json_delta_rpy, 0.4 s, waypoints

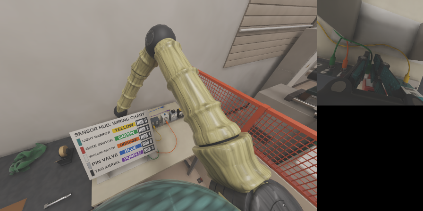R 652 -16 965, -18 2 -98, 2 100 2, 13. Base. Camera 127 -35 1676, 69 -32 -65, -42 -91 0

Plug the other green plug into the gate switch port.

{"arm": {"position": {"x": -5.0, "y": 31.9, "z": -36.8}, "rotation": {"roll": -0.4, "pitch": -0.1, "yaw": 0.1}, "grip": 0.00}}
